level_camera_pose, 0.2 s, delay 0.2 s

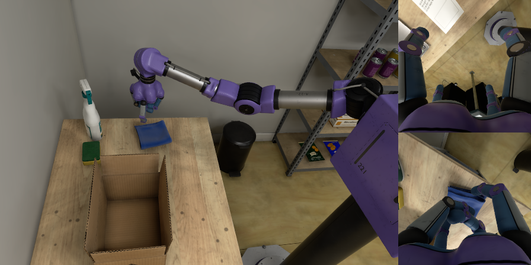R -115 861 887, -3 100 -1, 99 2 -12, 0, tips 0 20 149, 35 0 179, 0 -24 109, -35 0 179. L 352 642 -31, 0 100 0, -21 0 98, 195, tips 0 110 179, 110 0 179, 0 -110 179, -110 0 179. Camera 940, 10 73 68, 99 -13 0
R471715472497600499599502488000t500500500i500500500m500500500r500500500 L588660242500600500479500598195t500500500i500500500m500500500r500500500

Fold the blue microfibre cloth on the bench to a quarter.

R471713470498600500591502460000t500508489i499500500m500498504
